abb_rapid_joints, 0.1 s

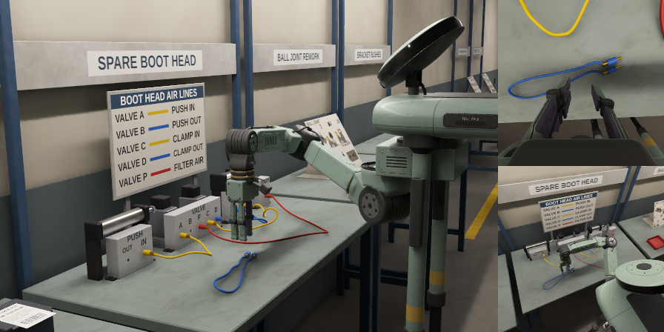R joints 30 110 -72 117 116 -95 95, 554 218 102, 0 0 -100, -7 -100 0, 37. Torso joints 606. Base. Camera -225 1637 576, 46 -87 -18, -88 -47 -2
MoveAbsJ [30.4,110.0,-72.3,117.4,116.1,-95.3,95.4], vmax, fine, tool0;
g_MoveTo 36.5;
Set_torso [606.3];
Set_base [0.0,0.0,0.0];

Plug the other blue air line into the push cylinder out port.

MoveAbsJ [34.1,110.5,-72.7,118.2,116.1,-94.6,115.0], vmax, fine, tool0;
g_MoveTo 38.2;
